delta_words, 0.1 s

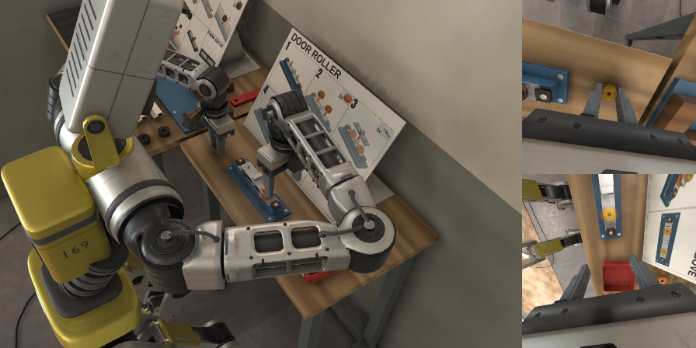R 59 817 710, 0 100 0, 78 0 63, 68. L -103 946 953, 0 100 0, -54 0 84, 24. Base. Camera 970, 1 74 67, 100 -1 0

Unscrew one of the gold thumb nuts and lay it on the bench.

R left 4 down 5 away 9 cw 7 close 3 L right 0 close 5
